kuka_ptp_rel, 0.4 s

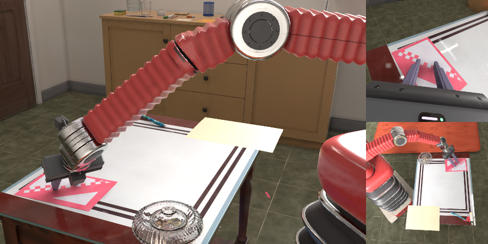R joints -69 75 55 -63 44 -73, 472 705 658, 70 10 -71, 14 -99 0, 41. Camera -491 789 1195, 85 -36 -37, -39 -92 1

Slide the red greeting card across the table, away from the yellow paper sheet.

PTP_REL {A1 -0.10, A2 0.39, A3 -1.17, A4 0.75, A5 0.43, A6 -0.95}
